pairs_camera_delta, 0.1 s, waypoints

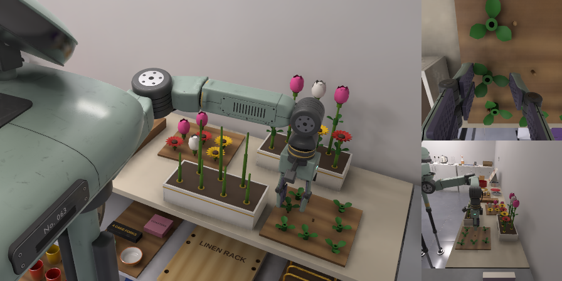R 205 151 1145, -4 83 55, 89 28 -36, 44. Base. Camera 799, 4 -83 -55

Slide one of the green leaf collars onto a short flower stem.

position x=-26 y=-47 z=-65 grip=-4 | base forward=+0 left=-1 turn_left=+0.0
